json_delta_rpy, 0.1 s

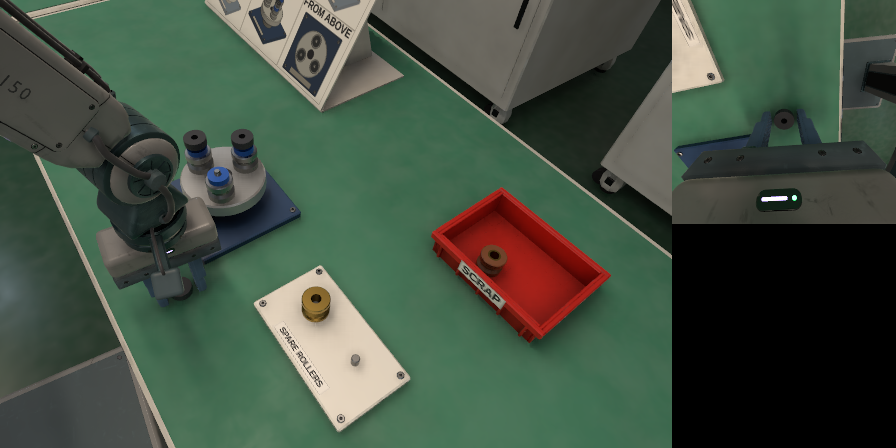R 398 -77 14, 0 0 -100, -100 0 0, 36. Base. Camera 398 -412 528, 33 51 -79, 87 -48 5

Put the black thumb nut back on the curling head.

{"arm": {"position": {"x": 0.0, "y": 0.1, "z": -0.5}, "grip": 0.16}}
